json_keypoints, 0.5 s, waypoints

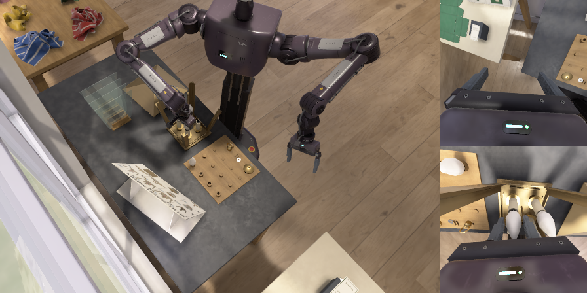R 306 -149 144, -18 7 -98, -35 -94 0, 40. L 450 424 397, 41 22 -88, -27 -90 -35, 110. Base. Camera 1204 238 1725, -47 -10 -88, -33 94 7
{"right": {"points": [328.1, -157.8, 261.5, 317.0, -121.3, 143.8, 295.7, -177.7, 143.7]}, "left": {"points": [399.9, 398.0, 503.4, 432.5, 366.0, 374.8, 467.0, 482.9, 420.2]}, "base": [0.0, 0.0, 0.000]}

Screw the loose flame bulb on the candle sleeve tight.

{"right": {"points": [322.2, -131.5, 261.5, 284.4, -126.3, 143.8, 327.0, -168.9, 143.7]}, "left": {"points": [400.9, 398.3, 502.8, 433.4, 366.2, 374.2, 466.8, 483.5, 419.1]}, "base": [0.1, 0.1, 0.000]}
